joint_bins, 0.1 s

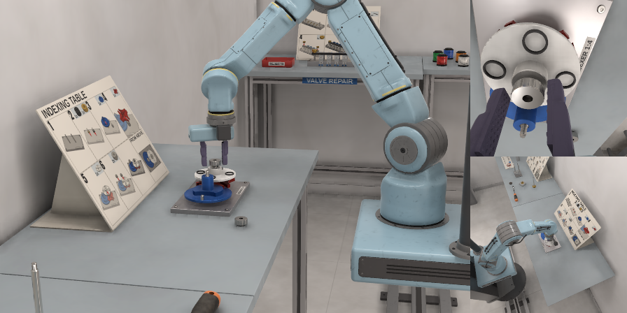R joints 26 29 35 113 -37 53 -104, 512 7 888, 0 0 -100, -92 -40 0, 38. Torso joints 431. Base. Camera 82 1655 1387, 23 -93 -28, -97 -23 -2

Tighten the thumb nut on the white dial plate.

135 131 136 126 120 132 91 134 128 128 128 128
